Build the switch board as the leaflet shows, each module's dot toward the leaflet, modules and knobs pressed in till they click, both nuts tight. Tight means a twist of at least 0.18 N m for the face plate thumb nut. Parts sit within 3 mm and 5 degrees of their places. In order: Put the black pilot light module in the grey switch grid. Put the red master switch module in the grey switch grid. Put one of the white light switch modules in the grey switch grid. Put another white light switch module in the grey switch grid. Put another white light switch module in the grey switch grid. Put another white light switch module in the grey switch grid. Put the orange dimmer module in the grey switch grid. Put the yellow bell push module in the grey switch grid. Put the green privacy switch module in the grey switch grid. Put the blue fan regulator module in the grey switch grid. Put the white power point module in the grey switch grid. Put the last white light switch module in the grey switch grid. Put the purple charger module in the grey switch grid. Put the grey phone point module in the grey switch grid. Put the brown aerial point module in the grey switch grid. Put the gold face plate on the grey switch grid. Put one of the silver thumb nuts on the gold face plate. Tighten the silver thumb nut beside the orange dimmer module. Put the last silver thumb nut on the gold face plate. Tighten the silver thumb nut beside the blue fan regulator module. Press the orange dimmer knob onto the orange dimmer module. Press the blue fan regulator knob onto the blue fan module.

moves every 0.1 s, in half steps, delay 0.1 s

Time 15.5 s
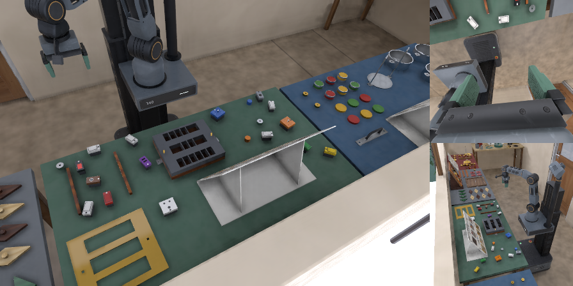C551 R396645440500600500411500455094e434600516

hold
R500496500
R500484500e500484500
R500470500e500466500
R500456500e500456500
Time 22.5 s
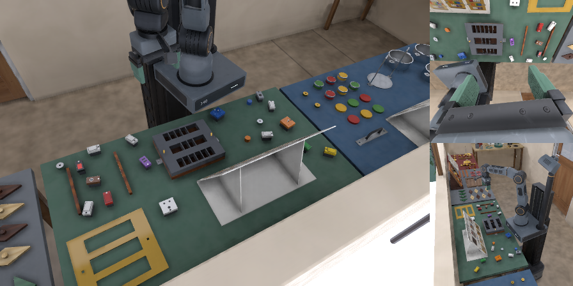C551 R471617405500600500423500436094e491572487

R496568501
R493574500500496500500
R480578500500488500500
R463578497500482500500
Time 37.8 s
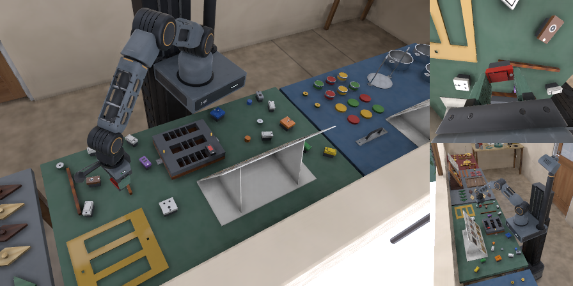C551 R438702375500600499422501562044e466607439

R582496544500404500500
R582500544500402500500
R580500545502402499500
R581502547502402499500
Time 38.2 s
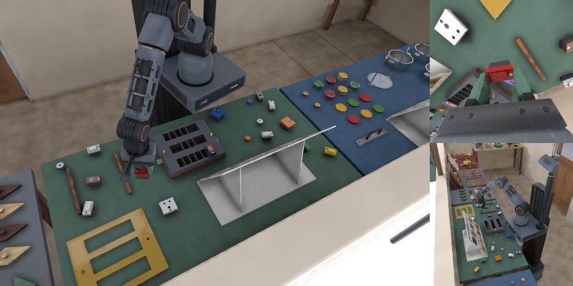C551 R456701385500600500400500495044e475596445

R583502549500404500500
R580500548500404500500
R579500547502402499500
R577500545502402499500
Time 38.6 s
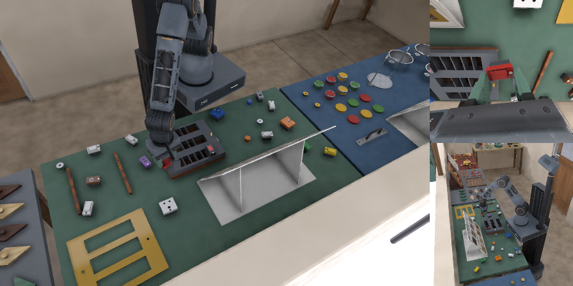C551 R473701395500600500428500430044e483589451

R580498545500404500500
R579496547500404500500
R576498543502406499500
R568500539502416499500
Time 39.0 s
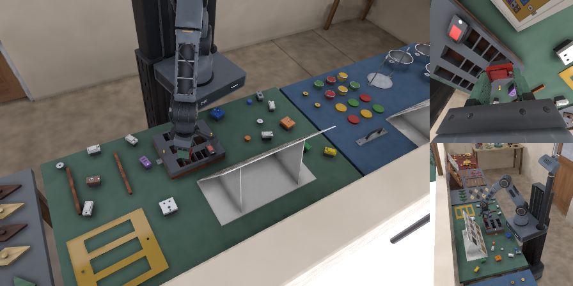C551 R490701405499600500492500400044e491584456

R561502532502428499500
R546508526499444498500
R533516518499462498500
R517518510500478500500
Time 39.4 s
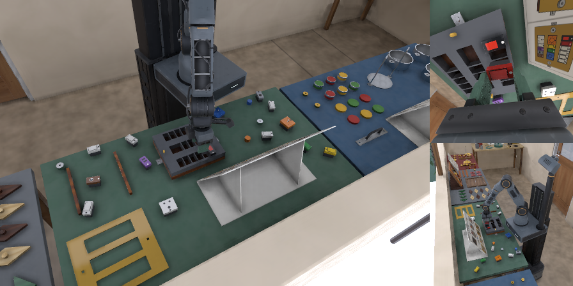C551 R501702412500600500540500408044e497582459

R508518504
R501512502502498499500
R500506500
hold
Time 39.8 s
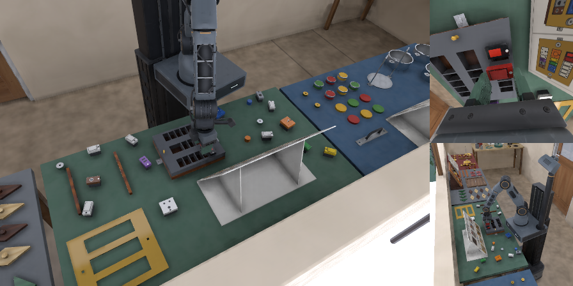C551 R503705413500600501546501411044e498583457

R500502500
hold
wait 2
R500504500
R501508502
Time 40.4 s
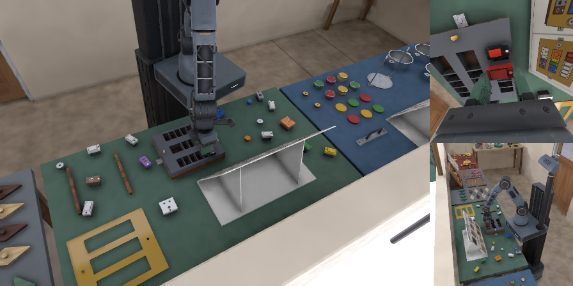C551 R503706413500600501546501411044e498584457

R501510502
R500510500
R500508500
R500508500
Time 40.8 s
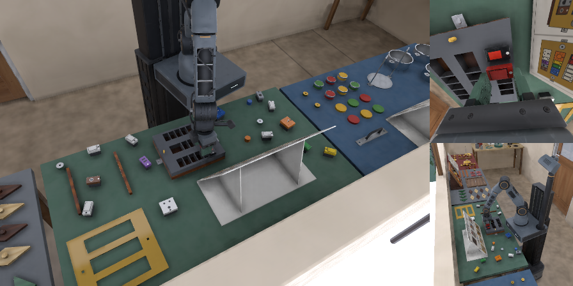C551 R503708413500600501546501411044e498585455

R500508500
R500508500
R499506498
R498506501
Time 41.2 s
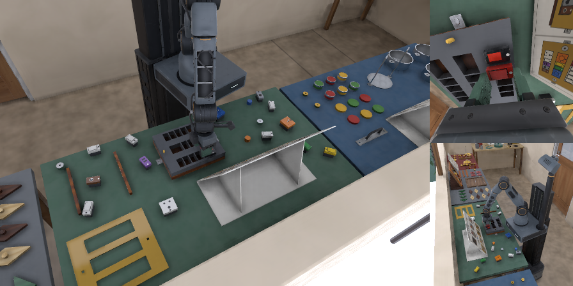C551 R503709413500600501546501411044e499586454

R498504501498500501500
R500504500
hold
hold
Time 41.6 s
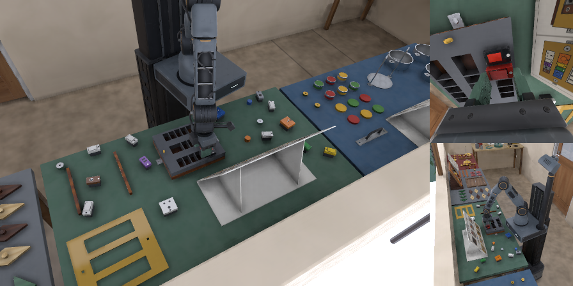C551 R503710413500600500546500411044e499586454

R500500500
R500504500
R500512500
R500518500
R500524500
R500522500
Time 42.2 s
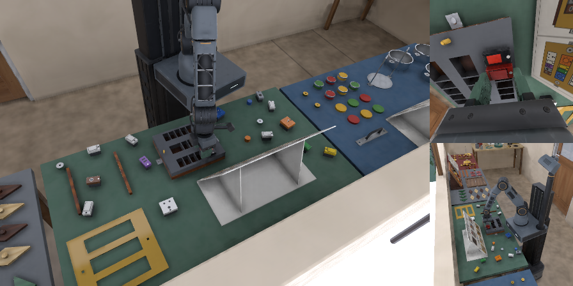C551 R503712413500600500546500411044e499587452

R500520500
hold
R500506500
R500504500
